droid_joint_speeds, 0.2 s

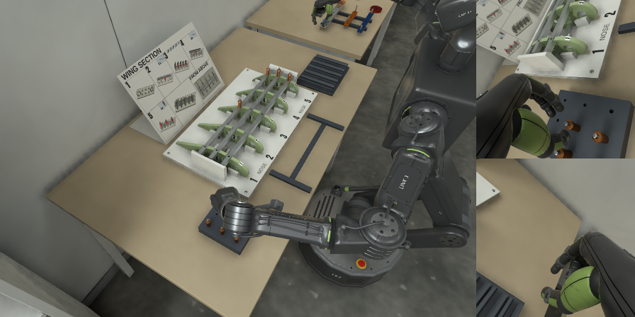R joints 104 84 -90 102 82 -68 20, 474 -445 184, 0 1 -100, 100 -1 0, 11, tips 15 28 125, 15 65 126, 7 43 74, -10 40 66, -22 39 60. L joints 61 84 -63 72 124 -69 -71, 442 523 78, 7 -2 -100, -65 76 -6, 25, tips 15 -27 124, 23 -67 125, 6 -67 125, -10 -40 66, -21 -39 59. Torso joints 379. Base. Camera 239 909 884, 26 -56 -78, -90 -43 0

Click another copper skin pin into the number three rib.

[0.00, 0.00, 0.00, 0.00, 0.00, 0.00, 0.00, 0.89, 0.000, 0.000, 0.000, 0.000, 0.000, 0.000, 0.000, 0.000, 0.000, 0.000, 0.000, 0.000, 0.000, 0.000, 0.000, -0.02, 0.01, -0.01, 0.02, 0.02, 0.02, -0.02, 0.74, 0.000, 0.000, 0.000, 0.000, 0.000, 0.000, 0.000, 0.000, 0.000, 0.000, 0.000, 0.000, 0.000, 0.000, 0.000, 0.000, 0.000, 0.000, 0.00]
